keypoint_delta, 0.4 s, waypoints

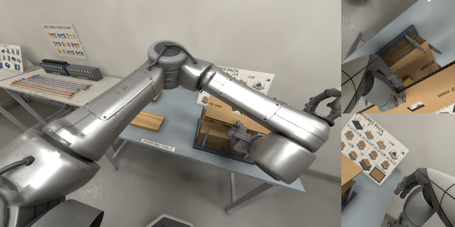R 547 291 319, 1 100 8, 33 -8 94, 56, tips 13 15 134, 26 87 135, 7 87 135, -11 43 71. L 267 343 311, 31 4 95, 2 -100 4, 2, tips 17 -39 134, 25 -55 136, 7 -58 135, -11 -46 60. Base. Head 14 41. Camera 554, 0 66 75, 100 0 0

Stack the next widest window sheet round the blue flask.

R500500500498501496501500505t500500500i500500500m500499500r500500500 L505508503491527501493517498t499477490i498512495m499504498r500500501 E499500
